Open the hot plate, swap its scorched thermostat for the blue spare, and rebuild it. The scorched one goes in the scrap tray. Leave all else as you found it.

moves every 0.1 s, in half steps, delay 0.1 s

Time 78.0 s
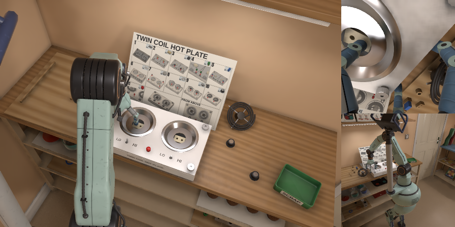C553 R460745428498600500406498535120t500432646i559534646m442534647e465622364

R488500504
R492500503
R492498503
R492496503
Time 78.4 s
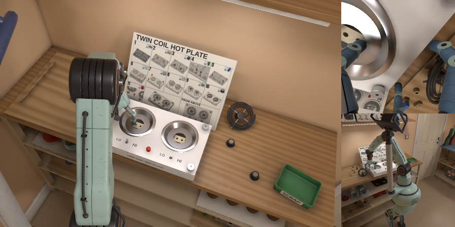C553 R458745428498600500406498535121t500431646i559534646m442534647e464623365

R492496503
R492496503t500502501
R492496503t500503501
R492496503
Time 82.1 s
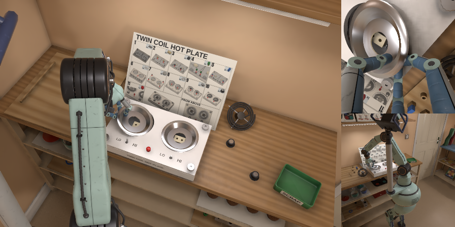C553 R461737427524597491409526533012t500481643i510505642m490506642e458623365

Rt500519490i478488482m522488482
Rt500517490
Rt500519489i477488481m523488481
Ri477487481m524487481
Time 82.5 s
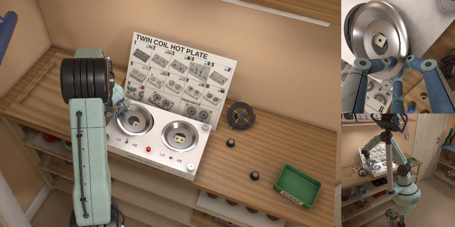C553 R461737427525597491409526533000t500489641i505502639m495502640e458623365

hold
Rt500519488i476486480m524487479
Rt500520487m525486478
R500500500i475486479
R500496500499500496500
R498492501496500491500
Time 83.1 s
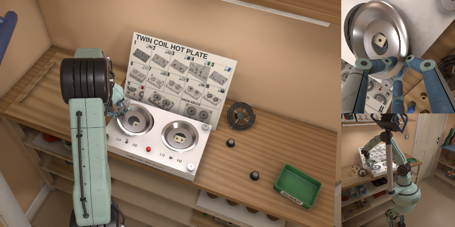C553 R461737427525597491409526533000t500490642i505502640m495502641e458623365

R497484500493500483500
R496476501492500476500i475486478
R496468501489500471500
R498462501488502469500
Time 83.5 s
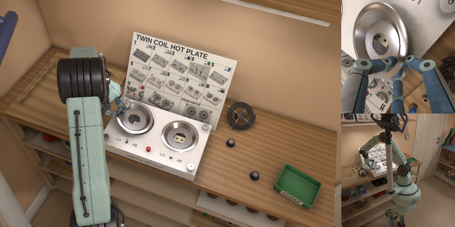C553 R461734427536592487413538532000t500490642i505502641m495502641e455624367

R498468501491502474500
R498476501493500480500
R500486500
hold
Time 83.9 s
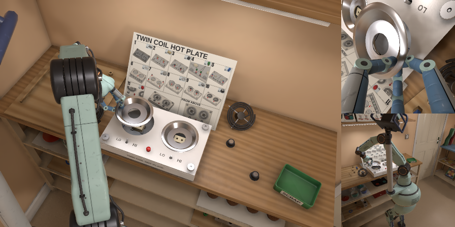C553 R461726427552583481422556529000t500490642i505502641m495502641e451627369

hold
R500500500499500498500
hold
hold
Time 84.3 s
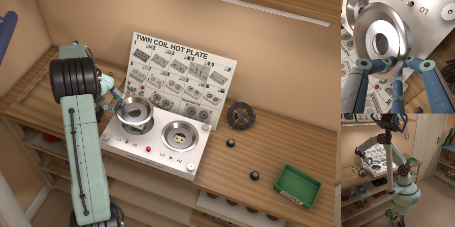C553 R462726427553582480423557528000t500490642i505502641m495502641e450628369

R519500489
R542500477
R572500463
R598500451
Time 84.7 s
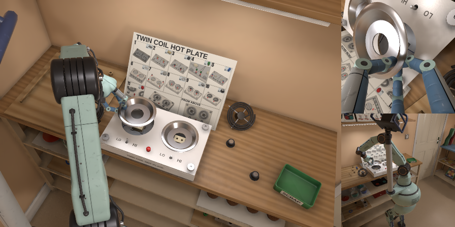C553 R466726425554582480423557528000t500490642i505502641m495502641e452626368

R609500446
R611502445
R614504452500500497500
R617508460
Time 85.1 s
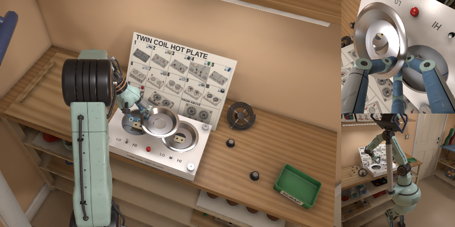C553 R489726413553582480423557528000t500490642i505502641m495502641e462619360

R619514466
R621516472
R623516475
R624516477
